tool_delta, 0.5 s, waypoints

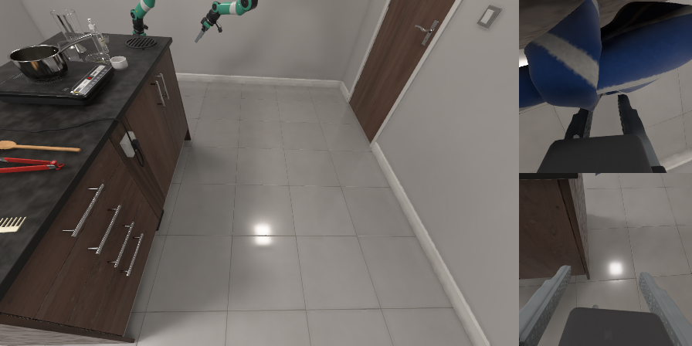R -397 561 1711, -64 77 9, 14 0 99, 80. L -858 701 1776, -20 98 0, -97 -20 16, 29. Base. Camera 1453, 4 76 65, 100 -6 0

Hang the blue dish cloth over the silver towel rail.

L500500500500500500551 B500500500
